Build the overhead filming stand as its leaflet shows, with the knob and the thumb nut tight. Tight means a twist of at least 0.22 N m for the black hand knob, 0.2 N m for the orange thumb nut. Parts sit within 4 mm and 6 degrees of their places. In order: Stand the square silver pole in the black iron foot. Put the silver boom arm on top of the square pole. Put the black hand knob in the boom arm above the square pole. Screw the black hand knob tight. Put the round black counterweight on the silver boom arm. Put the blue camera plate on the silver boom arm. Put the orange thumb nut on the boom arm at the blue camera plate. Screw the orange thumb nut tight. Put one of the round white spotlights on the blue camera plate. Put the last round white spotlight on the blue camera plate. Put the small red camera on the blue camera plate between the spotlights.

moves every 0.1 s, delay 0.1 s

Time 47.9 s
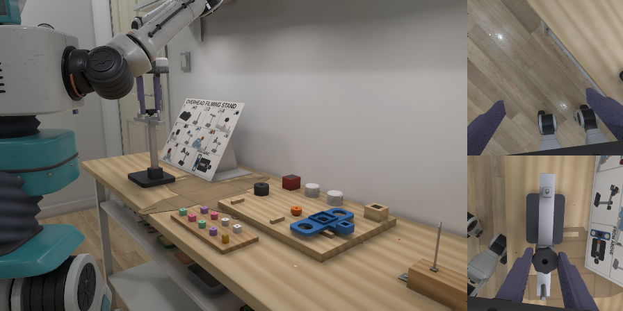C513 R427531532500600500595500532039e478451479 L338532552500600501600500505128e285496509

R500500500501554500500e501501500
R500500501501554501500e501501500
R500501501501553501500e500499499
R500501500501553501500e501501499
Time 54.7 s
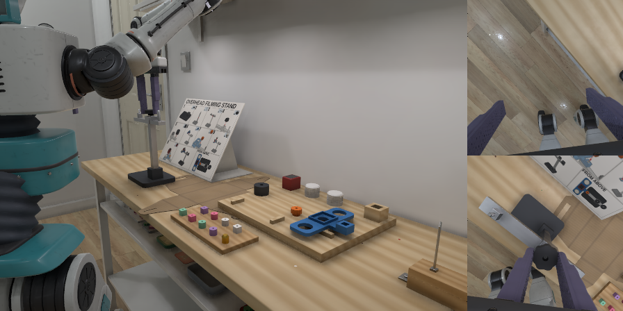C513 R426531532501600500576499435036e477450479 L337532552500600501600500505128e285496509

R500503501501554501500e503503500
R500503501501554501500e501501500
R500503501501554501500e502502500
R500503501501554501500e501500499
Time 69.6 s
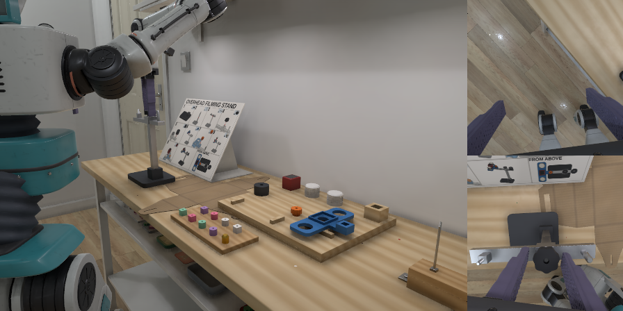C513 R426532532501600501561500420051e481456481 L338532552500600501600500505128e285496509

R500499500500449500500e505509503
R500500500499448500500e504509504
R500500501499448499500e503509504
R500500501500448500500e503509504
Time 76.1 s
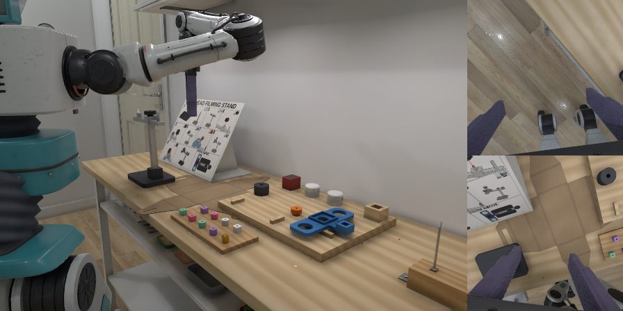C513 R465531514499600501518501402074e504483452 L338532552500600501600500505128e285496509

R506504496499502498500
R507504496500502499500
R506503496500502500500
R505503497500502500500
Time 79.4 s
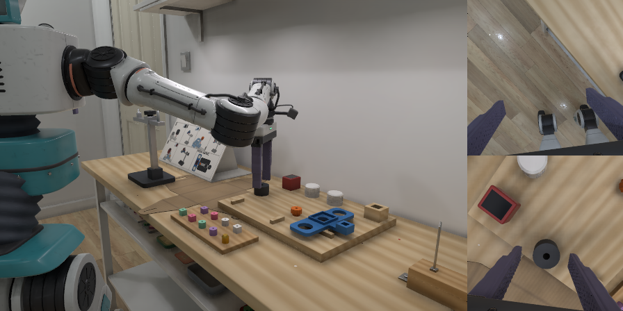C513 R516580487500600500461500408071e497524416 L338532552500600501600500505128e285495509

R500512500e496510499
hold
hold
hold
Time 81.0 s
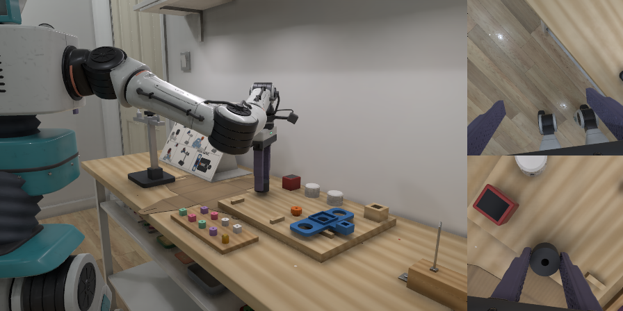C513 R516578487500600500461501408045e496526416 L338532552500600501600500505128e285496509

R500485501
hold
R500498500
hold
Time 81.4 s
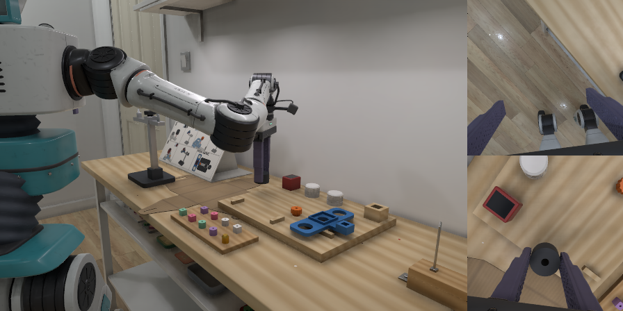C513 R516574488501600500461501408045e497525417 L338532552500600501600500505128e285496509

hold
R488485504500497500500
R475470509500491500500
R466463514500480499500
R460463518499469500500
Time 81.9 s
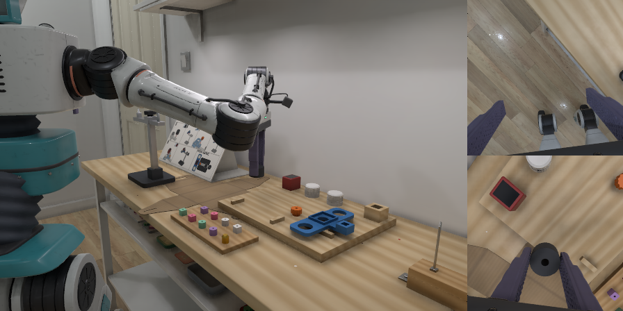C513 R509566490501600501471501404045e499523421 L338532552500600501600500505128e285496509

R457463518499462501500e514478525
R456462517499459501500e513471526
R456464517499459500500e512468530
R455466519500459500500e510468533
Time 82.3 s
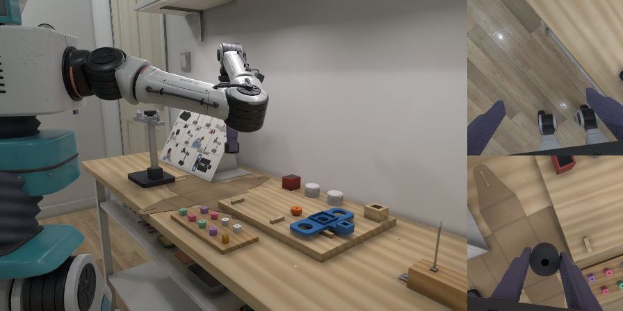C513 R490549498501600500528499404045e504511433 L338532552500600501600500505128e285496509

R453469518499459501500e506470537
R453468517499459501500e502468539
R454469518500459500500e499465541
R454469520500459500500
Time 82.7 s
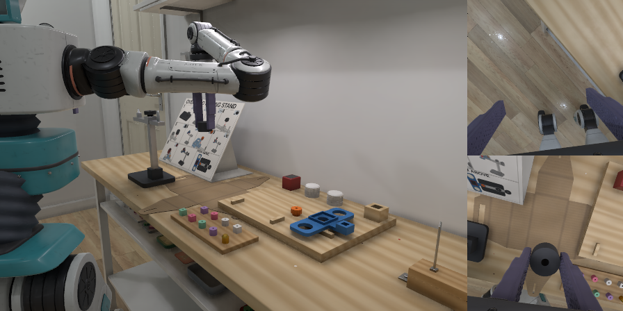C513 R469536505502600500579498439045e505496451 L338532552500600501600500505128e285496509

R453470522500459501500
R452471522500461501500
R451475520500468500500e478452534
R453480519500476500500e476455528
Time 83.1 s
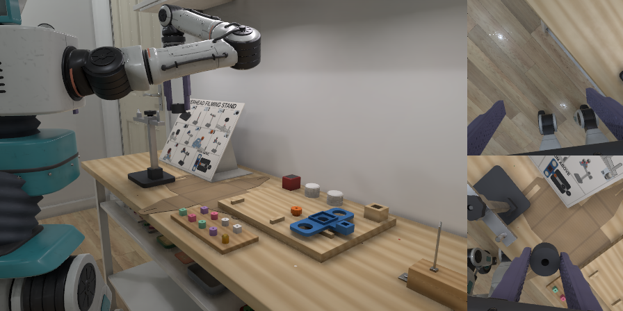C513 R448523513502600500600498495045e498476468 L338532552500600501600500505128e285496509

R466493514501487501500
R481507508501496501500
R493508504
R498502502
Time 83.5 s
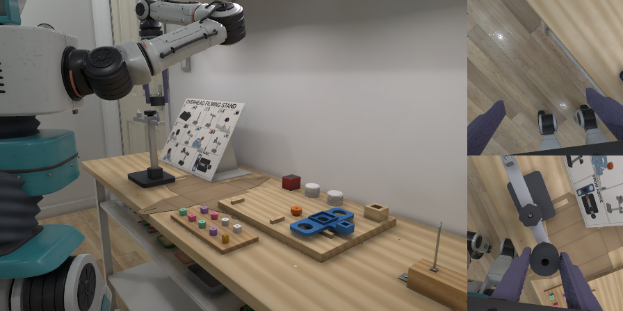C513 R435523518502600501599498512045e493469474 L338532552500600501600500505128e285496509

hold
hold
R501502501
R501505502
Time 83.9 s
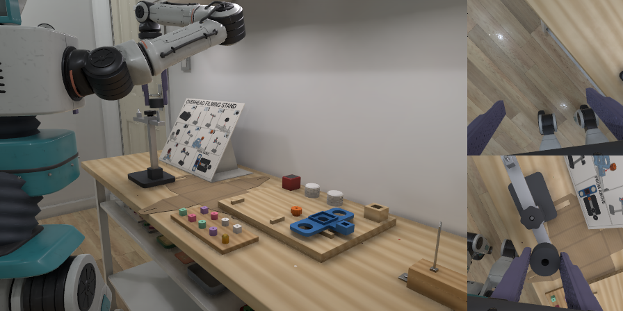C513 R435523519502600501599498511045e493469474 L338532552500600501600500505128e285496509

R501506502
R501507501
R501508501
R500507501
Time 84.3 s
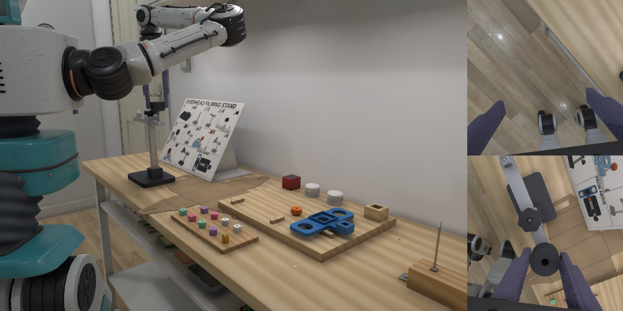C513 R436526519502600501599498511045e493471474 L338532552500600501600500505128e285496509

R500504501
hold
hold
hold
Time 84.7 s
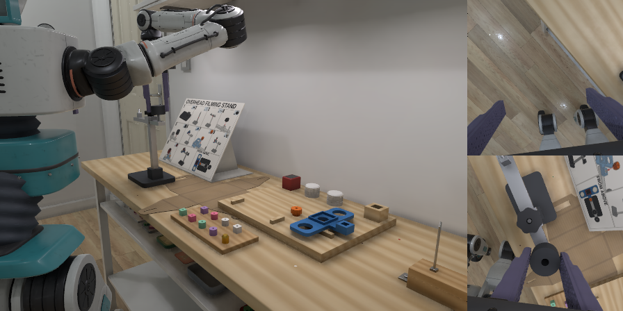C513 R436528520502600501599498511045e493471474 L338532552500600501600500505128e285496509

R499506500
R499512500
R500511500
R500508500
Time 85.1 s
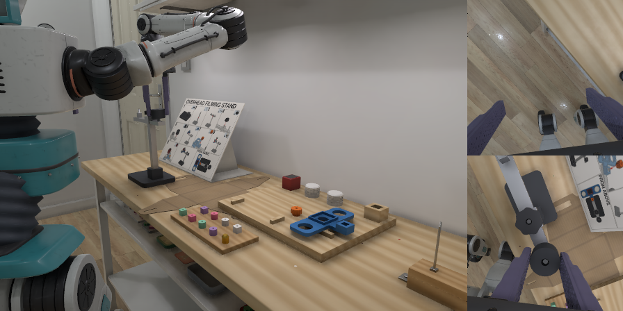C513 R436532520502600501599498511045e494472474 L338532552500600501600500505128e285496509

R500506500
R500505500
hold
hold
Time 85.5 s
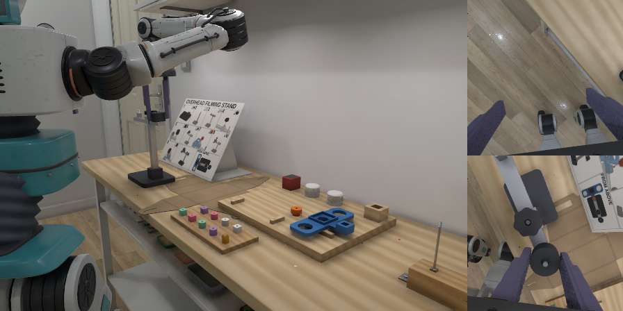C513 R436534519502600501599498511045e494473474 L338532552500600501600500505128e285496509

R500503501
hold
R500504501500500500516
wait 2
R500502500
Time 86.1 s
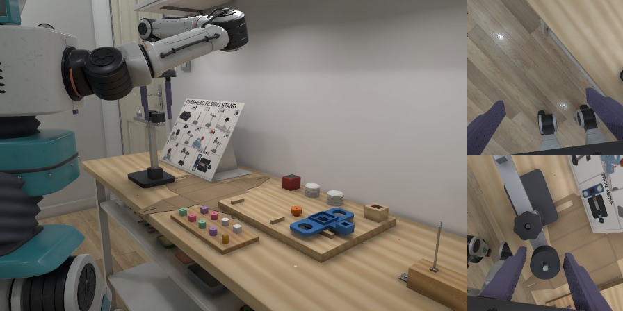C513 R436535520501600501599498511061e494473474 L338532552500600501600500505128e285496509

hold
hold
hold
R505481497
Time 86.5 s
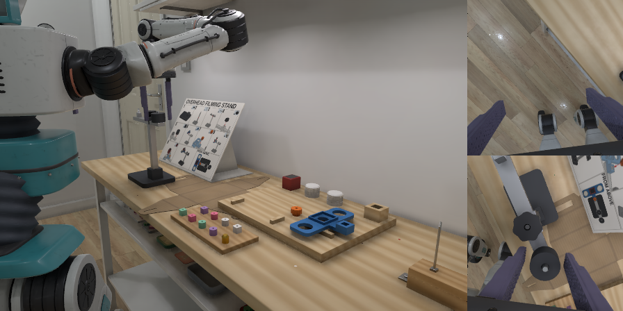C513 R436535520502600501599498511061e494473474 L338532552500600501600500505128e285496509

R513464492500499500503e504498490
R525467480500498500500
R535479471499498500500
R528490476500498500500
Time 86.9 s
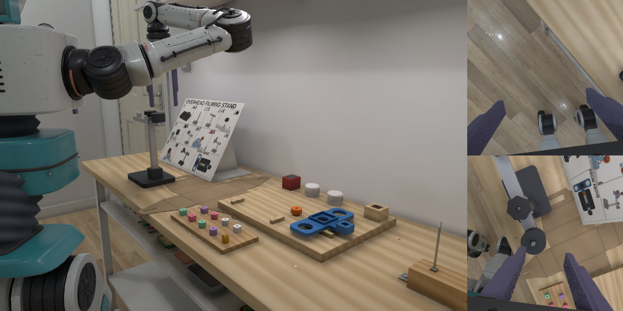C513 R448521510501600501599499514064e499477465 L338532552500600501600500505128e285496509

R516498486500498499495
R510501491499498499500
R509501491
R509501491499499500505
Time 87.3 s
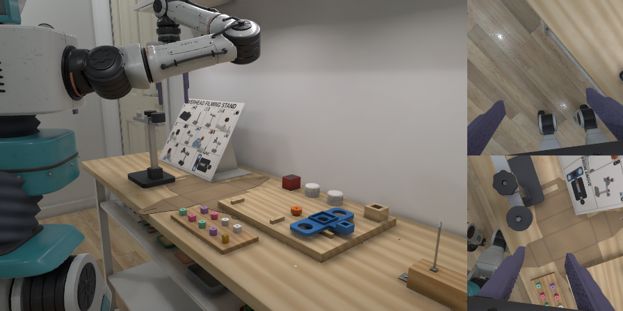C513 R452521506501600501599498516058e502482460 L338532552500600501600500505128e285496509

R509501491
R509501491500499500500
R510501492500498499500
R510501492e502503489
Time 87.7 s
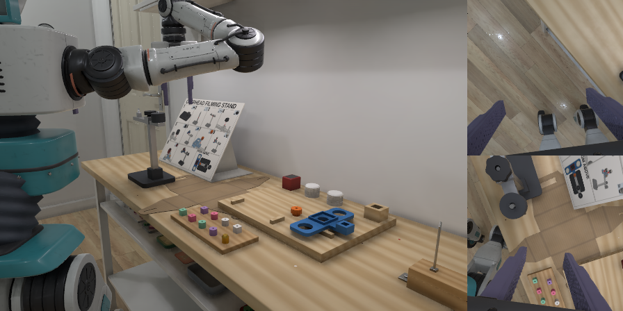C513 R457522502502600501598498519059e504487456 L338532552500600501600500505128e285496509

R508501493500499500500e502499486
R507500493e502500487
R507501494500499500500e501501489
R507502494e500500490
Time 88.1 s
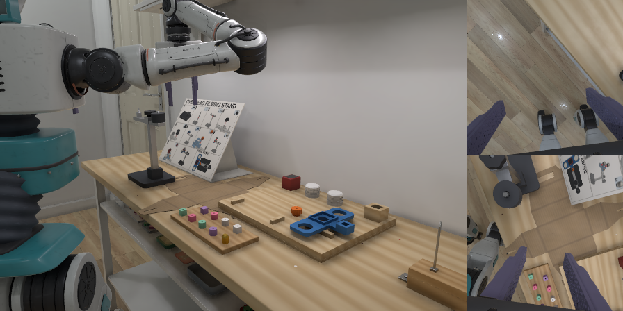C513 R459522500501600501598498520059e505487450 L338532552500600501600500505128e285496509

R507501494499499500500e501500489
R507501494e501500489
R507502494500499500500e500500489
R507502494e501500487
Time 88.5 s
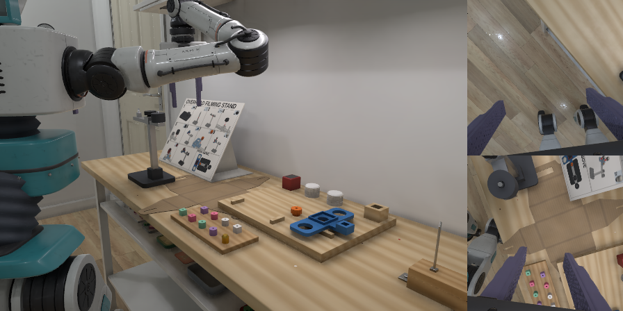C513 R462523497501600501598499521059e505488446 L338532552500600501600500505128e285496509

R507502494500499499500
R508502494
R508502494500499500500
R507501494
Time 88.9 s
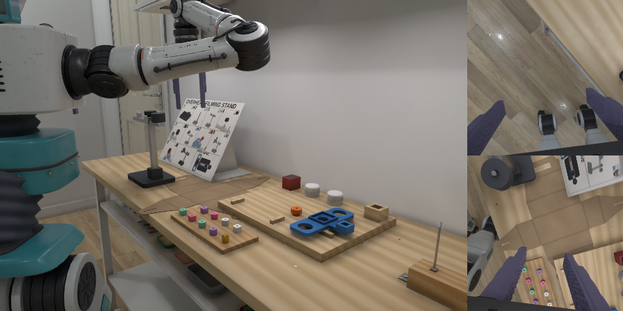C513 R466523495502600501597498523059e504484437 L338532552500600501600500505128e285496509

R507502494500499500500
R517505488499498500500
R533511477499496500500
R542514469500495500500e477488436
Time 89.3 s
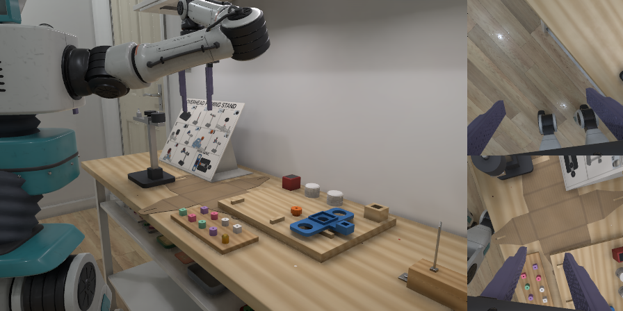C513 R474526489501600500596499526059e501479422 L337532552500600501600500505128e285496509

R543515465501494500500
R542515463500494500500
R543516462500494500500
R544516461500493499500
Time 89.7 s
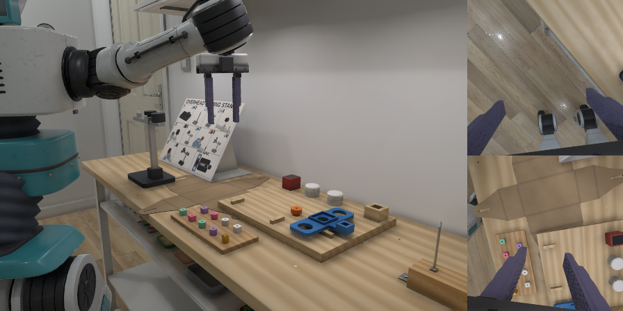C513 R496534470499600502593500536059e490480398 L338532552500600501600500505128e285496509

R542516462499493499500
R541517464499494499500
R540517464499494499500
R540518463499493499500
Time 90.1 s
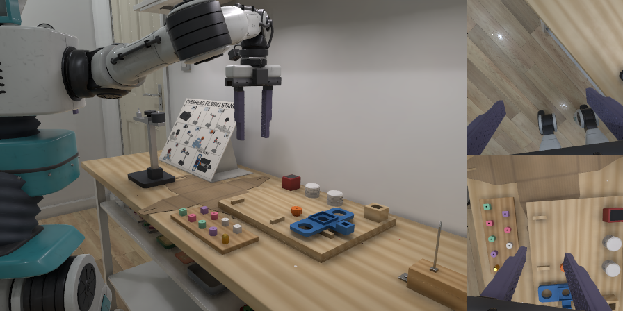C513 R512541456499600501590501544059e482485388 L338532552500600501600500505128e285496509

R540522463499493499500
R541524464499494499500
R542523464499494498500
R541522464499494498500
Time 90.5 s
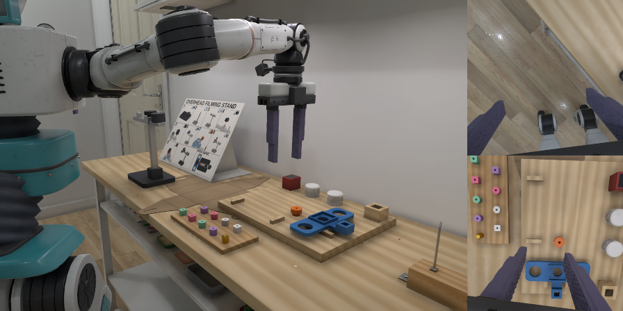C513 R532553437499600501584501554059e480489384 L338532552500600501600500505128e285496509

R540523466499494499500
R539525468499494499500
R539527471499496499500
R535526476499498499500
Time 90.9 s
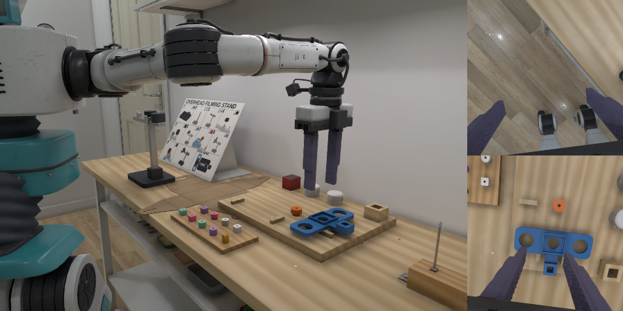C513 R549565423498600501581502559059e483494387 L338532552500600501600500505128e285496509

R526523484
R516517491499499498500
R508508497
hold
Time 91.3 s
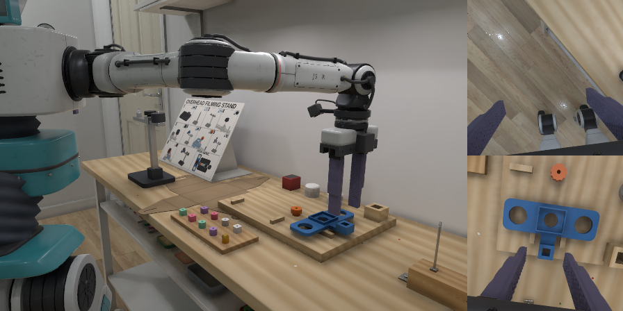C513 R555572419499600500580501560059e486498390 L338532552500600501600500505128e285496509

hold
hold
hold
R500511499501500500488
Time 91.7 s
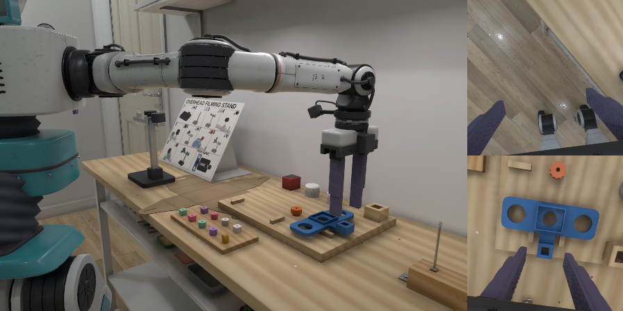C513 R555571419499600500580501560059e486498390 L338532552500600501600500505128e285496509

R499523498
R500525499
R500520501
R500512501
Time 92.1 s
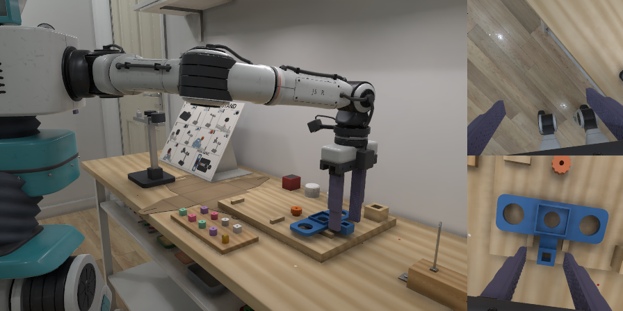C513 R555581419499600501580500560047e486502391 L338532552500600501600500505128e285496509

hold
hold
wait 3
R500500500500501500460
R500500500500501500460
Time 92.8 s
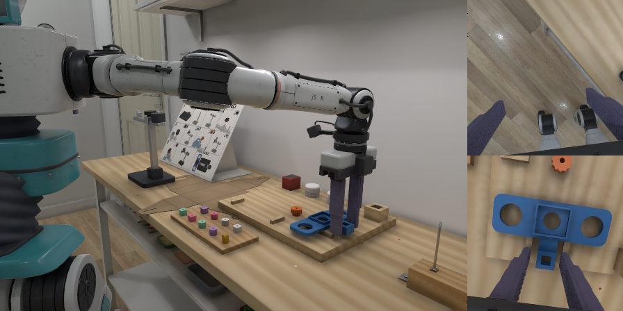C513 R555582419499600501580500560047e486503391 L338532552500600501600500505128e285496509

R500500500500500500460
hold
R500500500500500500473
hold
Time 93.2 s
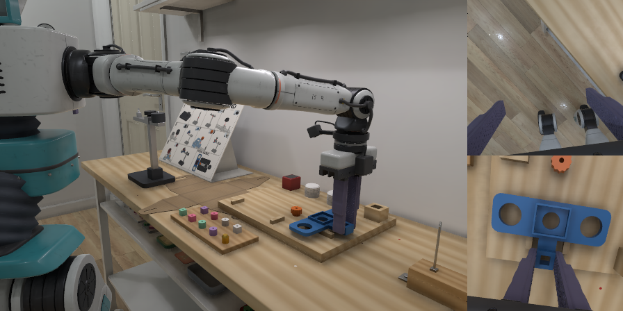C513 R555582419499600501580500560027e486503391 L338532552500600501600500505128e285496509

R500494500
R500485500
R500480500
R500481499
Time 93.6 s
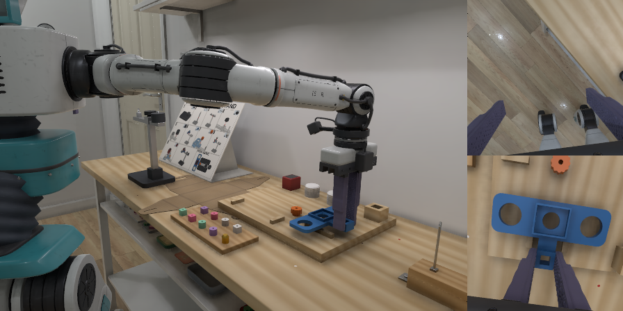C513 R555578419499600500580500560027e486500390 L338532552500600501600500505128e285496509

R500487500
R500494500
R500499500
hold
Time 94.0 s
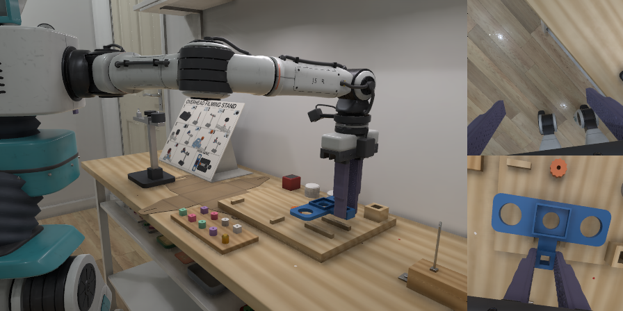C513 R555573419499600500580500560027e486499390 L338532552500600501600500505128e285496509

hold
R497479503
R493459508e497485497
R485451514e496483496
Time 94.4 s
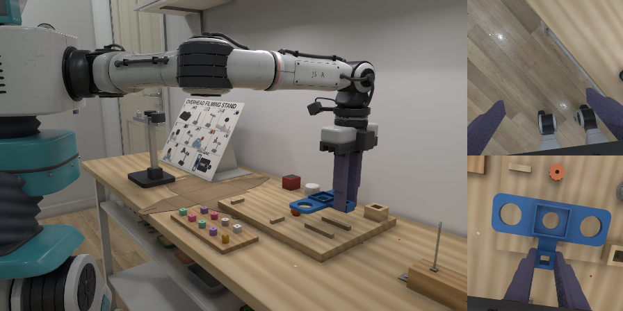C513 R553564420500600500580500560027e485495389 L338532552500600501600500505128e285496509

R478452520
R472456527
R467460532
R463464536
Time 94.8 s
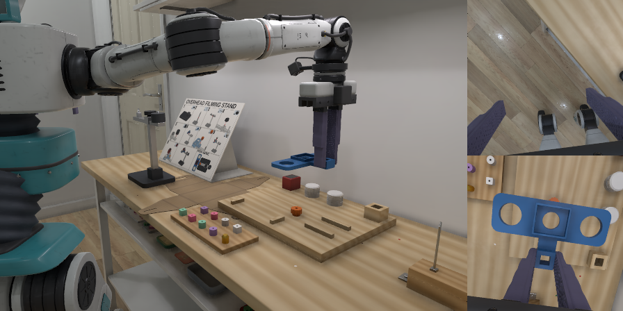C513 R541544432500600500580500560027e482487387 L338532552500600501600500505128e285495509

R460468538
R458473539
R458477540500499501500
R458480542
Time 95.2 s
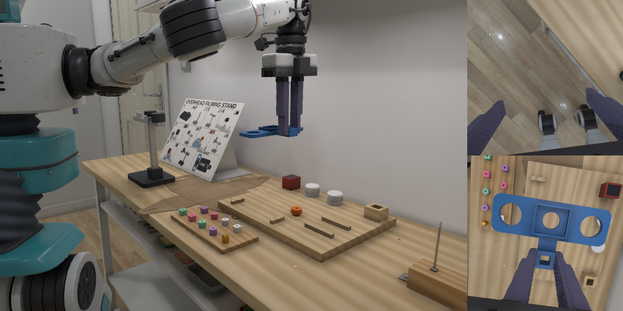C513 R523532449501600500580500560027e482481389 L338532552500600501600500505128e285495509

R457482542501500501500
R455482542
R453481542
R454484542
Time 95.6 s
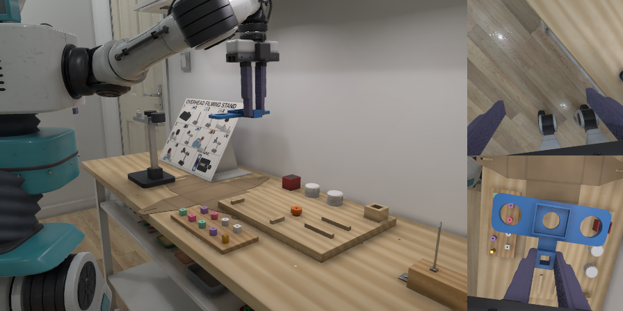C513 R501522469501600500580499560027e488476397 L338532552500600501600500505128e285495509

R455487541e515485532
R456488541e509475534
R456488542501500501500e510476540
R455489543e512482547
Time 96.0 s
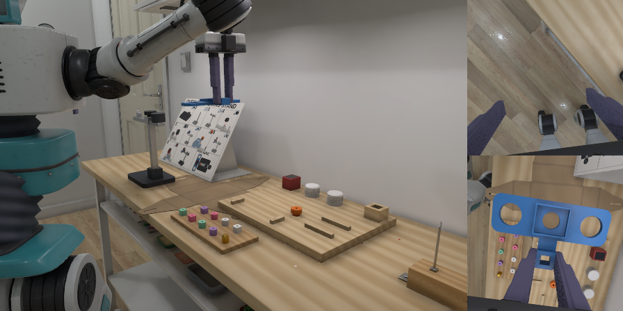C513 R484517484502600499580499560027e493466413 L337532552500600501600500505128e285496509

R455491543e510484550
R455492542e502479550
R456492540e492472546
R456494541e484469545
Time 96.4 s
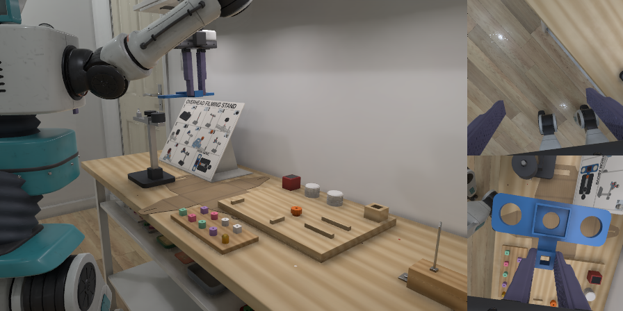C513 R464514502502600499580499560027e493455435 L338532552500600501600500505128e285496509

R455496543e478470546
R455497546e476476550
R456496549502500501500e479488556
R456497548e482500559
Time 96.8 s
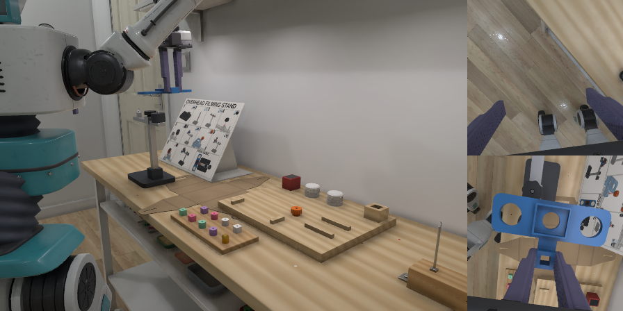C513 R444512521503600499580499560027e482444458 L338532552500600501600500505128e285496509

R455500546e481507558
R454504545e478511556
R454508544e475516555
R457513541e475520550
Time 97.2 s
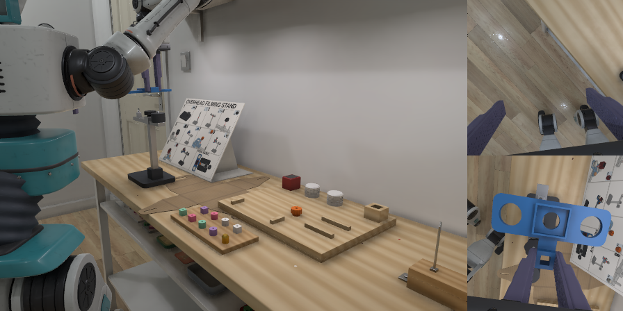C513 R424514540502600499580499561027e471448484 L338532552500600501600500505128e285496509

R462518537501500501500e476523544
R474523526e485524532
R486526514e496520518
R495517506e502512507
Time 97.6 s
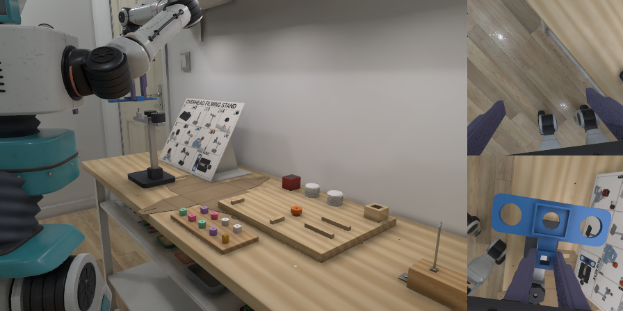C513 R412524551502600499579499561027e463458498 L337532552500600501600500505128e285496509

R499506502501500501500
hold
hold
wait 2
R500501500
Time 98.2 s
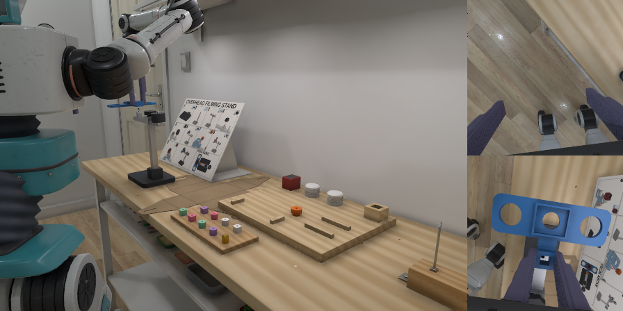C513 R411525551501600500579499561027e464459499 L338532552500600501600500505128e285496509

R499503499
R500505499
R500506500
R500507500
